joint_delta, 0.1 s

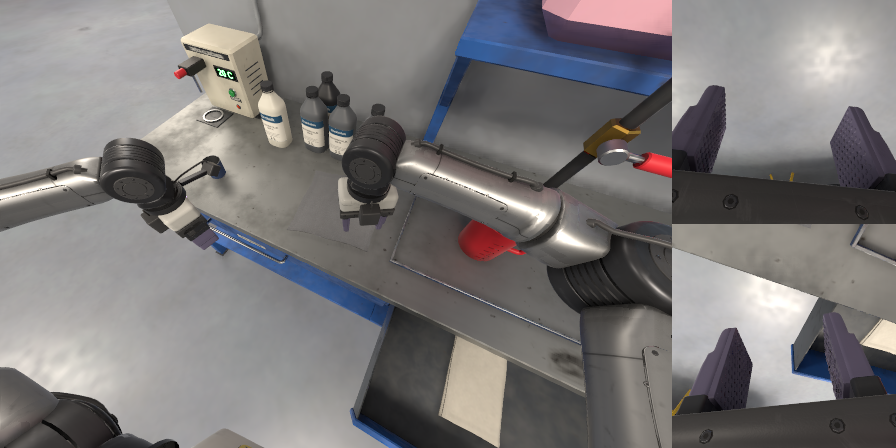R joints 92 10 -83 95 93 -97 62, 467 53 1109, 0 0 -100, 41 -91 0, 55. L joints -47 97 49 132 95 -89 24, 347 388 1074, -1 0 -100, -38 -92 0, 79. Torso joints 365. Base. Head 20 59. Camera 223 23 1499, 48 17 -86, 33 -94 0

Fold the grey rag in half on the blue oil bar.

R485504493491483508390477 L471565486474497560431464
